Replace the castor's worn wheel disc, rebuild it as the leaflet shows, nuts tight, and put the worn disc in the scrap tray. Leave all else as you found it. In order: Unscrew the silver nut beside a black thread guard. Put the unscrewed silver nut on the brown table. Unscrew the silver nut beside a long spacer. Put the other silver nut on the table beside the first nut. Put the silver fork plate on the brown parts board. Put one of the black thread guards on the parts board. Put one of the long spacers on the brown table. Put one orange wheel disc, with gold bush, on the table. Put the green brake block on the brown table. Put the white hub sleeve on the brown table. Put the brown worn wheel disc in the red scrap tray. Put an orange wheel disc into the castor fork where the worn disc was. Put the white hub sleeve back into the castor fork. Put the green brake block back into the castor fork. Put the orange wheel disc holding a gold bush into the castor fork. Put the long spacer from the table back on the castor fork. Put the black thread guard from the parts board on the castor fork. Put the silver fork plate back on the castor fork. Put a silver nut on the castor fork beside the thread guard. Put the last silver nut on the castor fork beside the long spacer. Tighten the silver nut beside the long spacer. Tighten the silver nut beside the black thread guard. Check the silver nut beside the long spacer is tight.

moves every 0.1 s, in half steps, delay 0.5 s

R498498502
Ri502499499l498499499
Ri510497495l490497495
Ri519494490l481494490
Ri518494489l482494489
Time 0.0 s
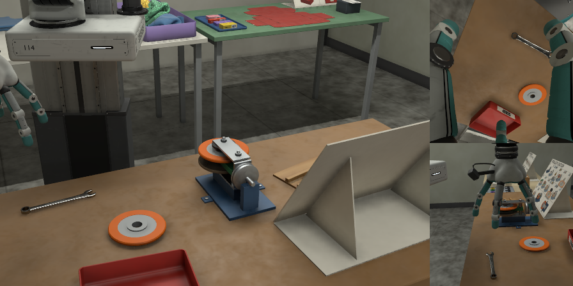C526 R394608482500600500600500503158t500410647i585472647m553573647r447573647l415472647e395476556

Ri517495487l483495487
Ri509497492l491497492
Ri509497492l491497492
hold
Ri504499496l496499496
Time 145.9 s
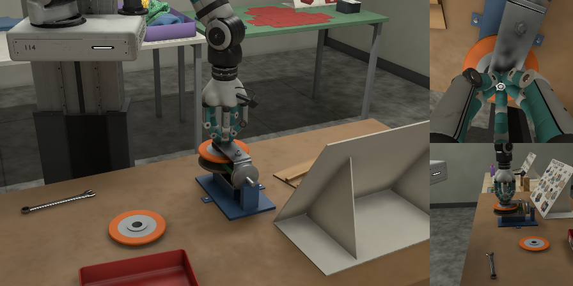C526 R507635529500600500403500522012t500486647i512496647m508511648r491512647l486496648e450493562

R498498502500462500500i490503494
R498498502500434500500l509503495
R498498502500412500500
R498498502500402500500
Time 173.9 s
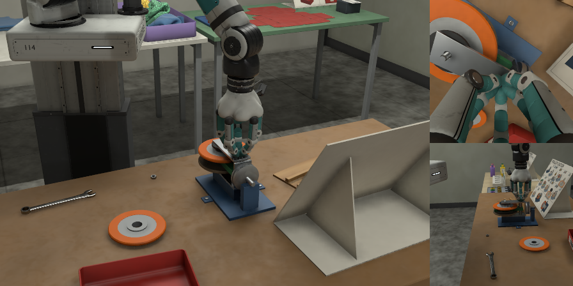C526 R516635512500600499507499400001t500490645i508497645m504506645r495506645l491497645e454502554

R495510503500492500500t500505497i488503493m494491494r508492493l512505493
Rt500506497i487504492m494490493r509491493l513505492
Rt500507496i486504491m493489492r509490492l514506491
Ri485505490m492488491r510489491l515506490
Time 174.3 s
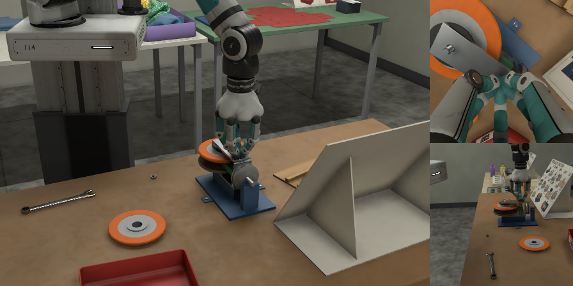C526 R516635512500600499521499402000t500491644i508498645m504506644r494506645l491496645e454502554

R495508503500492500500i487504491m493489492r509490492l513506491
R495506503500472500500t500505497i488503493m494491494r508492493l512505493
R495506503500452502500i490503494m495492495r507493494l510505494
R495504503500438502500t500504498m496493495
R495504503502430500500t500503498i491503494r506494495l509504494
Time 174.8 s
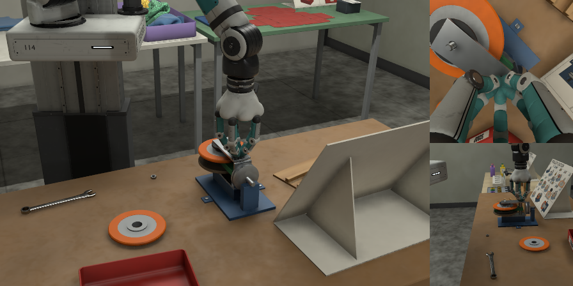C526 R516635512501600499524499403000t500491644i508498645m504506644r494506645l491496645e454502554

R496504501502426500500i492502495m496494496l508504495
R496504501500426500500
R496504501498426500500m497494496r505495496
R496504501500426500500
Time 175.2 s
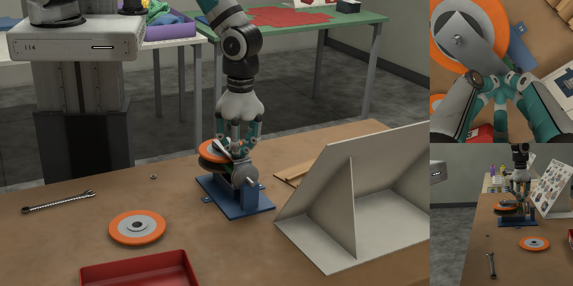C526 R516635512500600499547499412000t500491644i508498645m504506645r494506645l491496646e454502554

R496504501500428502500t500502499i492502496
R494506501500428502500l507504496
R494504501500426500500
R494504499500426500500m497495497
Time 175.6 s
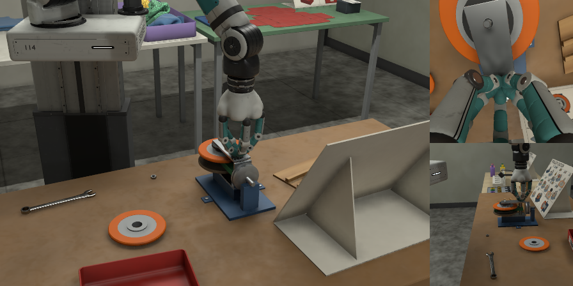C526 R516635512501600500585499448000t500491644i508498645m504506645r494505645l491495645e454502554

R496504499498426500500
R496506499498426502500
R496504499500426502500
R496504499500428500500
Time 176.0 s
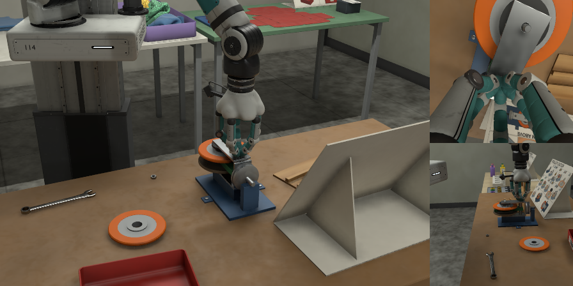C526 R516635512500600500600500499000t500491644i508498646m504506645r494505645l491495645e454502554

R496504499500428500500
R496504497498426500500
R496504497498426500500
R496504497500426500500r505495496
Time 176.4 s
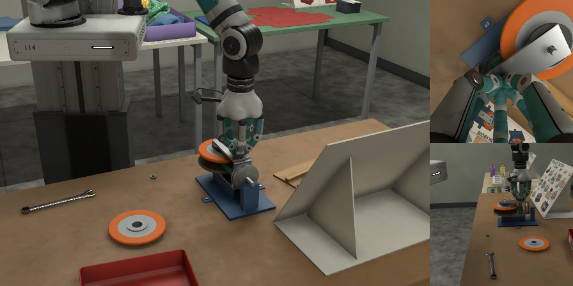C526 R516635512500600500586500551000t500491644i509499646m504507645r494506645l491496645e454502554

R496504497500426500500
R496504497498428500500
R498504498498428500500
R498504498500426500500
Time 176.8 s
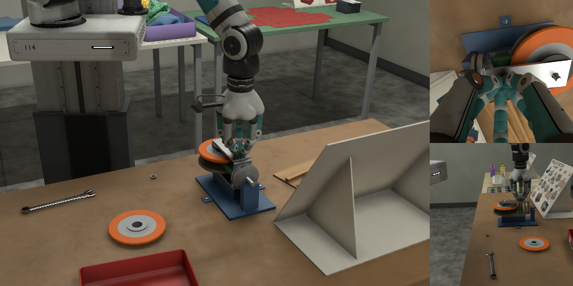C526 R515635512500600500548500588000t500491644i509499646m504507645r494506645l491496645e454502554

R498504498500428500500
R498504498498436500500
R498504498498448500500
R498504498500470500500
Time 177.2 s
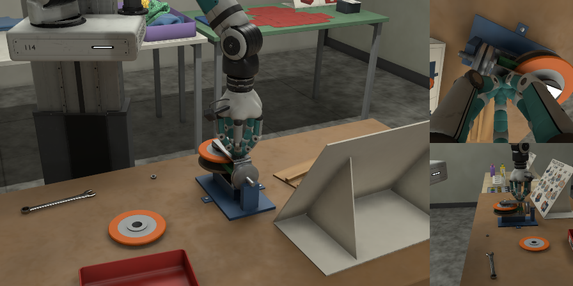C526 R515635512500600500497500600000t500492644i508499646m504507645r494506645l491497646e454502554

R498504498500488500500
hold
hold
R498498500500500500500
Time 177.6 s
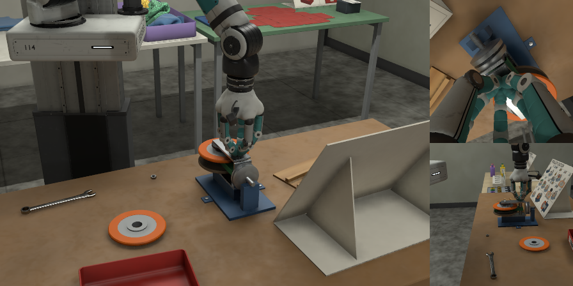C526 R515635512500600500450500587000t500492644i508499646m504507645r494506645l491497646e454502554

hold
hold
hold
R498498502500500500500
